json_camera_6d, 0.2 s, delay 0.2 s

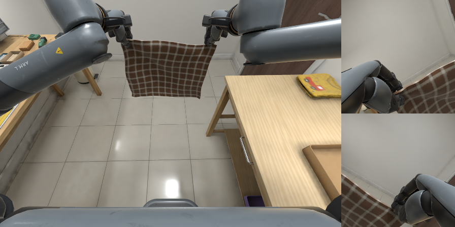R 129 -237 484, -13 30 95, 4 -95 30, 0, tips 16 49 120, 24 54 124, 6 54 124, -14 43 57. L -144 -237 483, 13 30 95, 4 95 -30, 0, tips 16 -40 122, 24 -58 125, 6 -55 124, -14 -43 57. Base. Head 0 54. Camera 629, 0 -58 -81
{"right": {"position": [0.129, -0.237, 0.484], "rotation": [-0.990, -0.077, -0.115, 0.039, -0.952, 0.305], "gripper": 0.000, "thumb": [0.016, 0.049, 0.120], "index": [0.024, 0.054, 0.124], "middle": [0.006, 0.054, 0.124], "ring": [-0.014, 0.043, 0.057]}, "left": {"position": [-0.144, -0.237, 0.483], "rotation": [0.991, -0.076, -0.113, 0.038, 0.952, -0.303], "gripper": 0.000, "thumb": [0.016, -0.040, 0.122], "index": [0.024, -0.058, 0.125], "middle": [0.006, -0.055, 0.124], "ring": [-0.014, -0.043, 0.057]}, "base": [0.000, 0.000, 0.000], "head": [-0.001, 0.948]}

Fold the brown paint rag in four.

{"right": {"position": [0.129, -0.236, 0.480], "rotation": [-0.990, -0.077, -0.115, 0.039, -0.953, 0.301], "gripper": 0.000, "thumb": [0.022, 0.074, 0.105], "index": [0.023, 0.038, 0.116], "middle": [0.006, 0.039, 0.115], "ring": [-0.013, 0.043, 0.056]}, "left": {"position": [-0.144, -0.236, 0.479], "rotation": [0.991, -0.076, -0.113, 0.039, 0.953, -0.299], "gripper": 0.000, "thumb": [0.022, -0.073, 0.105], "index": [0.022, -0.038, 0.116], "middle": [0.006, -0.039, 0.115], "ring": [-0.014, -0.043, 0.057]}, "base": [0.005, 0.000, -0.011], "head": [-0.001, 0.948]}
